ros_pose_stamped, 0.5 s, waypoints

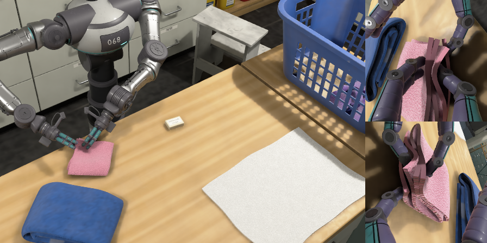R 356 -298 36, 76 50 -42, 58 -22 79, 78, tips 0 -28 96, 8 63 89, -8 60 91. L 365 -265 37, 22 -84 -49, -66 24 -71, 8, tips 0 14 98, 8 -5 99, -8 -7 98. Camera 1234 -649 1076, -53 46 -71, 61 79 5
right_pose: {position: {x: 0.3564, y: -0.2977, z: 0.0365}, orientation: {x: 0.577, y: 0.613, z: 0.526, w: 0.123}}
right_gripper: {position: 0.0783}
right_thumb: {thumb_x: 0.0000, thumb_y: -0.0280, thumb_z: 0.0959}
right_index: {index_x: 0.0076, index_y: 0.0634, index_z: 0.0891}
right_middle: {middle_x: -0.0076, middle_y: 0.0600, middle_z: 0.0909}
left_pose: {position: {x: 0.3653, y: -0.2655, z: 0.0371}, orientation: {x: 0.365, y: -0.783, z: 0.495, w: 0.091}}
left_gripper: {position: 0.0084}
left_thumb: {thumb_x: 0.0000, thumb_y: 0.0137, thumb_z: 0.0979}
left_index: {index_x: 0.0076, index_y: -0.0054, index_z: 0.0991}
left_middle: {middle_x: -0.0076, middle_y: -0.0067, middle_z: 0.0985}

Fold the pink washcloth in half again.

right_pose: {position: {x: 0.3570, y: -0.2982, z: 0.0420}, orientation: {x: 0.573, y: 0.612, z: 0.525, w: 0.149}}
right_gripper: {position: 0.0781}
right_thumb: {thumb_x: 0.0000, thumb_y: -0.0278, thumb_z: 0.0958}
right_index: {index_x: 0.0076, index_y: 0.0636, index_z: 0.0891}
right_middle: {middle_x: -0.0076, middle_y: 0.0602, middle_z: 0.0907}
left_pose: {position: {x: 0.3664, y: -0.2653, z: 0.0420}, orientation: {x: 0.369, y: -0.772, z: 0.509, w: 0.095}}
left_gripper: {position: 0.0000}
left_thumb: {thumb_x: 0.0000, thumb_y: -0.0055, thumb_z: 0.0890}
left_index: {index_x: 0.0076, index_y: 0.0117, index_z: 0.0908}
left_middle: {middle_x: -0.0076, middle_y: 0.0083, middle_z: 0.0908}
